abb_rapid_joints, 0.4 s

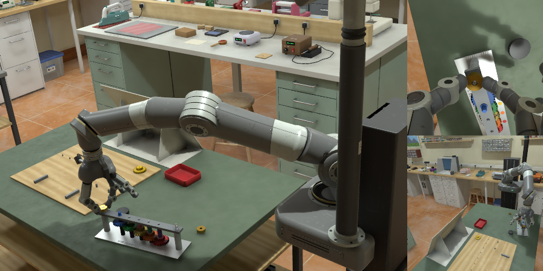R joints -45 60 -38 56 8 87 82, 698 335 109, 0 0 -100, -7 -100 0, 20, tips 0 -24 176, 30 100 174, 0 20 178, -30 106 171. Torso joints 781. Base. Camera -591 1182 1042, 63 -65 -43, -74 -66 -8
MoveAbsJ [-44.7,60.2,-37.6,56.4,8.4,86.5,81.6], vmax, fine, tool0;
g_MoveTo 19.8;
Set_thumb [0.0,-23.5,176.0];
Set_index [30.3,100.1,174.0];
Set_middle [0.0,19.6,177.8];
Set_ring [-30.3,106.1,171.0];
Set_torso [780.6];
Set_base [0.0,0.0,0.0];

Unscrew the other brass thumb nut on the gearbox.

MoveAbsJ [-39.9,57.8,-26.2,55.9,-1.1,83.9,38.4], vmax, fine, tool0;
g_MoveTo 5.1;
Set_thumb [0.0,-7.9,170.6];
Set_index [30.3,95.1,176.4];
Set_middle [0.0,-1.5,169.1];
Set_ring [-30.3,98.0,174.8];
